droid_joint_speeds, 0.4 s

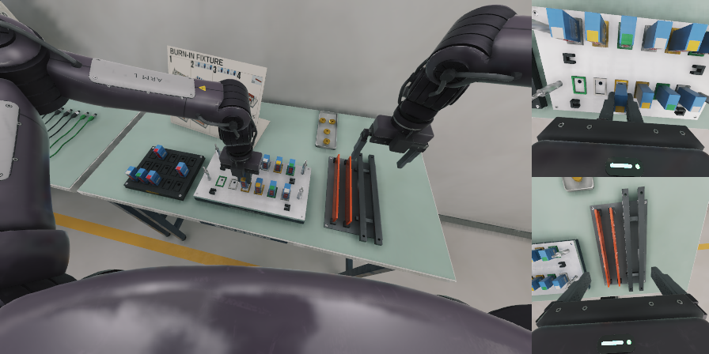R joints 137 48 -136 109 -72 24 152, 463 -275 200, 0 0 -100, -17 -99 0, 110. L joints 108 26 -118 106 -66 10 159, 445 95 88, 0 0 -100, -16 -99 0, 19. Torso joints 755. Base. Camera 126 4 602, 54 4 -84, 7 -100 0

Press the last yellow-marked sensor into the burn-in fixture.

[0.00, 0.00, 0.00, 0.00, 0.00, 0.00, 0.00, 0.00, -0.02, 0.00, -0.01, -0.02, 0.01, -0.02, -0.01, 1.00, 0.000, 0.000, 0.000, 0.000]
